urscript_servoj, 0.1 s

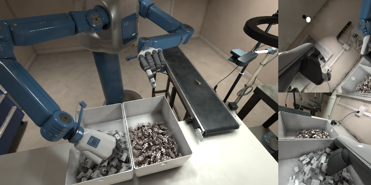R joints 26 102 -54 96 140 -34 -39, 551 -686 94, -4 26 -96, 99 17 1, 15, tips 22 40 177, 22 90 178, 9 64 89, -14 61 79, -31 60 72. L joints 73 -1 -86 107 -15 -57 66, 611 -429 341, 67 -52 -52, -20 55 -81, 30, tips 21 -31 176, 22 -103 178, 9 -62 105, -14 -57 94, -30 -55 84. Torso joints 455. Camera 826 -852 745, -40 59 -70, 83 55 -2
servoj([0.4560, 1.7878, -0.9476, 1.6671, 2.4454, -0.5851, -0.6734]) # right
rq_move(227) # right
set_thumb([0.022, 0.040, 0.177]) # right
set_index([0.022, 0.090, 0.178]) # right
set_middle([0.009, 0.064, 0.089]) # right
set_ring([-0.014, 0.061, 0.079]) # right
set_little([-0.031, 0.060, 0.072]) # right
servoj([1.2680, -0.0237, -1.4925, 1.8597, -0.2533, -0.9920, 1.1515]) # left
rq_move(199) # left
set_thumb([0.021, -0.031, 0.176]) # left
set_index([0.022, -0.103, 0.178]) # left
set_middle([0.009, -0.062, 0.105]) # left
set_ring([-0.014, -0.057, 0.094]) # left
set_little([-0.030, -0.055, 0.084]) # left
set_torso([0.455])

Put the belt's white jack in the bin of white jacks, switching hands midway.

servoj([0.4567, 1.7907, -0.9439, 1.6685, 2.4436, -0.5885, -0.6689]) # right
rq_move(225) # right
set_thumb([0.022, 0.040, 0.176]) # right
set_ring([-0.014, 0.062, 0.079]) # right
set_little([-0.030, 0.059, 0.073]) # right
set_index([0.021, -0.102, 0.178]) # left
set_ring([-0.014, -0.058, 0.094]) # left
